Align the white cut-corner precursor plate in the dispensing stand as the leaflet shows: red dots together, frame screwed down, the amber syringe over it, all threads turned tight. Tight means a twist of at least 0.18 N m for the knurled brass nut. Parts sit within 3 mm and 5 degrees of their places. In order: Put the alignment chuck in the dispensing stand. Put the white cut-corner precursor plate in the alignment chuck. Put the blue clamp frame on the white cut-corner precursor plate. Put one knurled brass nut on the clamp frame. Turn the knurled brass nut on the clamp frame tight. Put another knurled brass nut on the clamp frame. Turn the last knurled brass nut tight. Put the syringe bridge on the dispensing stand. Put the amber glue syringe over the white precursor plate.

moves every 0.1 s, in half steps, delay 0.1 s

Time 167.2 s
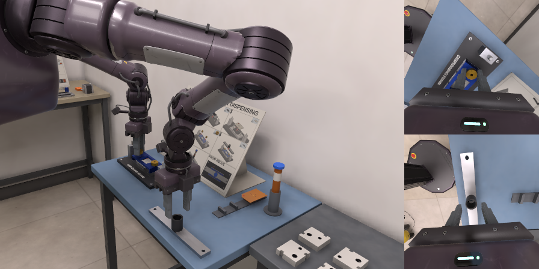C521 R489626429500600501577500564047e521519373 L446629525499600500542500591024e389523493

L496496498498566500508
hold
L496496498500502500500
L494498497500492500500
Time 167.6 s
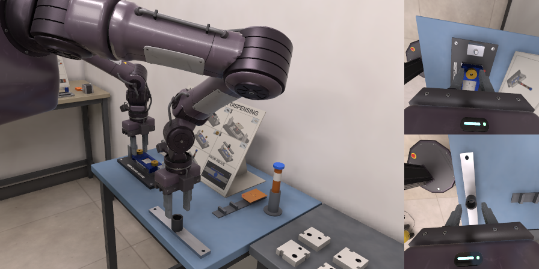C521 R489627429500600501577500564047e521519373 L447629525500600500575500567034e390519493

L494498497500450500500
L496498500500408500500
L496500500502390500500
L494500497502386500500
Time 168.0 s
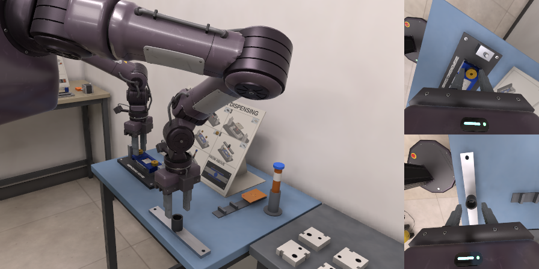C521 R489626429500600501577500564047e521519373 L447629525500600500536500593032e389521493

L494498497500386500500
L494498497500386500500
L496498496500386500500
L494498497502386500500
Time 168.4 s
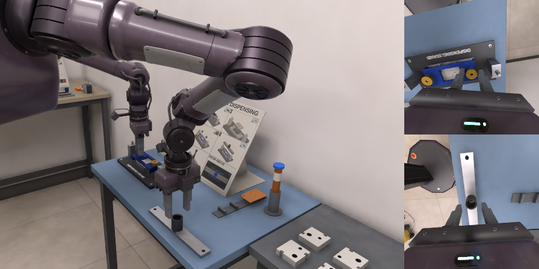C521 R489626429500600501577500564047e521519373 L447629525499600500452500587032e388527493

L494498497502386500500
L494498497500388498500
L496498498500388498500
L496498498500386500500
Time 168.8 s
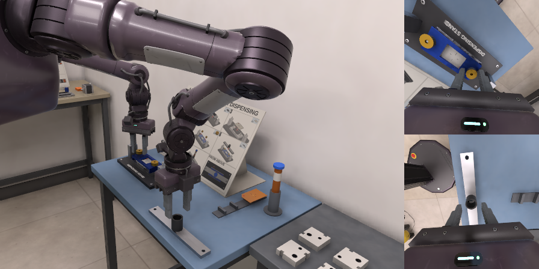C521 R489626429500600501577500564047e521519373 L447629525500600500402500519032e387530492

L496498496500386500500
L496498496500386500500
L494498497500386500500
L494498495500386500500
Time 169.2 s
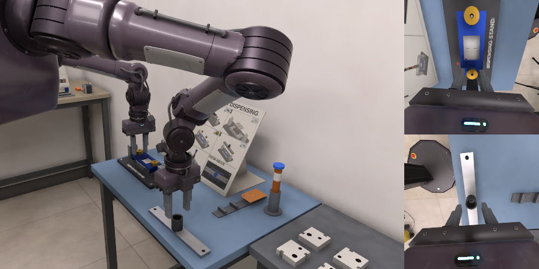C521 R489626429500600501577500564047e521519373 L447629525500600500422500437032e386534491

L494498497502388500500
L494498497502386500500
L496498498500386500500
L496498496500386500500
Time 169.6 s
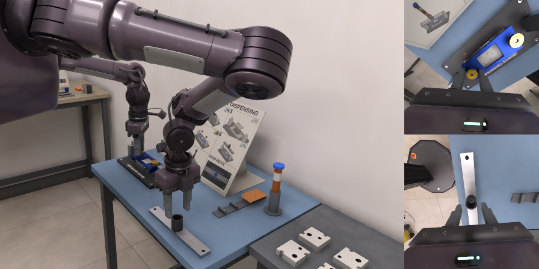C521 R489626429500600501577500564047e521519373 L446629525500600500498500400032e385537490

L496498496500386500500
L496498498500388498500
L494498497500386498500
L494496497500394500467
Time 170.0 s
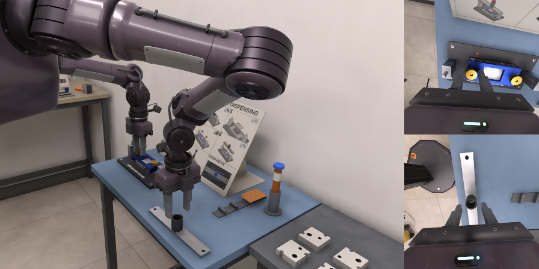C521 R489627429500600501577500564047e521519373 L447629525500600500575500434032e384540489

L494498497500436500500
L498498498500478500500
L496498498
hold
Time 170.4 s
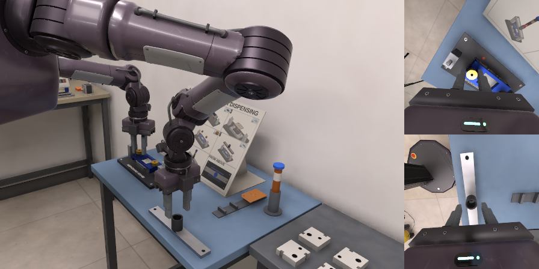C521 R489626429500600501577500564047e521519373 L447629525499600499595500469025e384541488

hold
hold
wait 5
L494496495502548500500
L494496495500596500500
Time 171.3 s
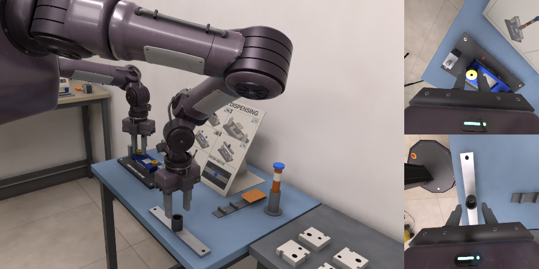C521 R489626429500600501577500564047e521519373 L447629525499600499595500469024e384541488

L494496495500614500500e516476504
L494496495500616500500
L494496497500614500500
L494496497500614500500
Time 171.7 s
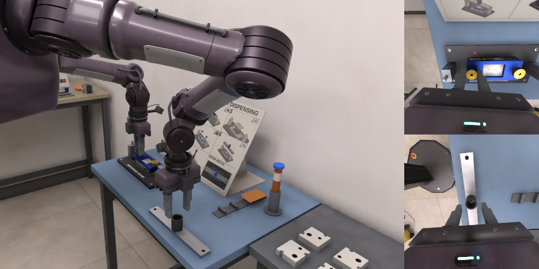C521 R489626429500600501577500564047e521519373 L447629525500600500545500410024e384538490

L494496497500614500500
L494496497500616500500
L494496497500614502500
L494496497500614502500
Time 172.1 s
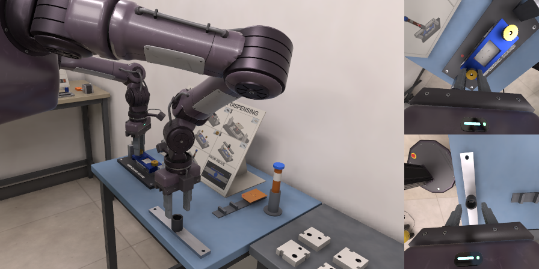C521 R489627429500600501577500564047e521519373 L447629525500600500460500408024e385536491

L494496497500614500500
L494496497500614500500
L494496497500614500500
L494496497500614500500
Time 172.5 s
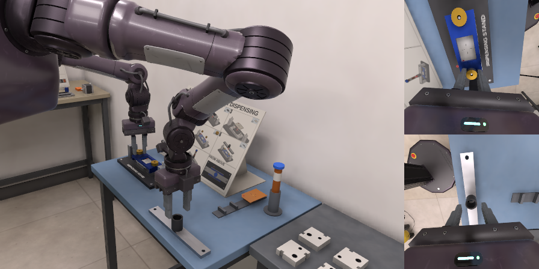C521 R489627429500600501577500564047e521519373 L447629525500600500404500472024e386533491

L496496498500614500500
L496496498500614500500
L496496498500614500500
L496496498500614500500
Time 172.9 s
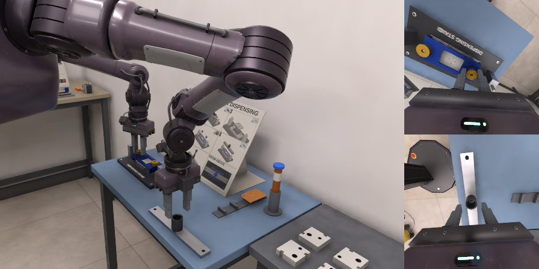C521 R489626429500600501577500564047e521519373 L447629525500600500411500546024e387530492

L496496498500614500500
L496496498500614500500
L496496498500614500500
L496496498500614500500
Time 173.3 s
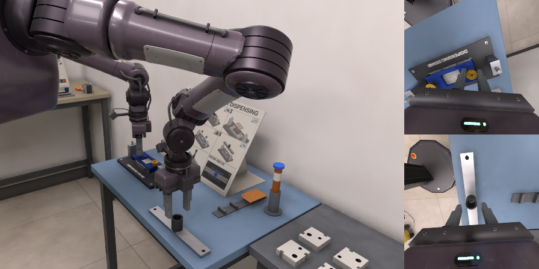C521 R489626429500600501577500564047e521519373 L446629525500600500489500599024e388526493

L496496498500614500500
L496496498500606500510
L496496498500564500508
L496496498500522500500
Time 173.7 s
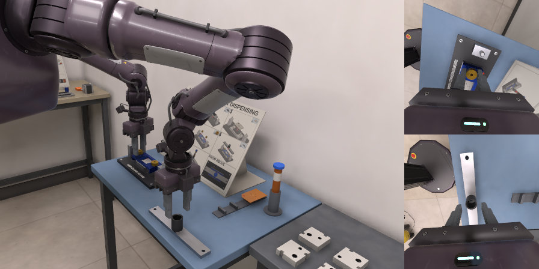C521 R489626429500600501577500564047e521519373 L447629525500600500568500574024e389521493

hold
L494498495500492500500
L494498495500450500500
L494498497500408500500
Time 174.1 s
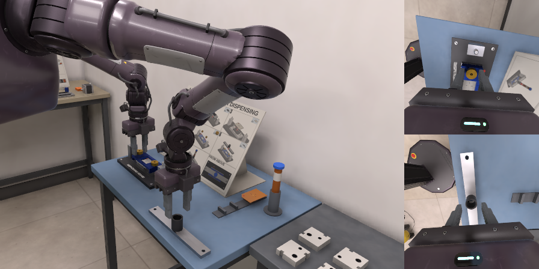C521 R489626429500600501577500564047e521519373 L447629525500600500574500567032e389520494

L494498499500388500500
L494500499500386500500
L496500498500386500500
L496498496500386500500
